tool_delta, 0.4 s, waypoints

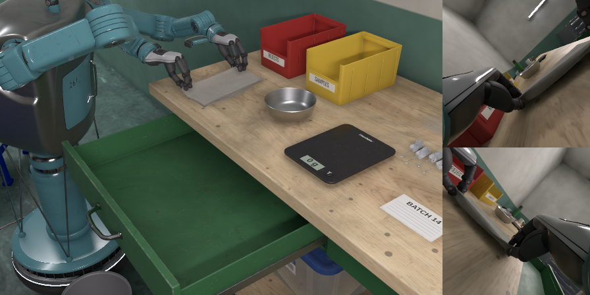R -128 659 1356, 46 83 -33, 67 -56 -48, 1, tips 15 36 124, 21 52 126, 4 51 126. L 32 665 1477, 38 79 -48, -50 61 61, 1, tips 15 -37 125, 19 -52 126, 4 -53 125. Camera 846, -2 55 84, 100 4 0

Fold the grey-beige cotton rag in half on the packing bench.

R502486502510500500499t502517494i499487495m501494497 L501510500485500500499t502481493i500514494m500505497
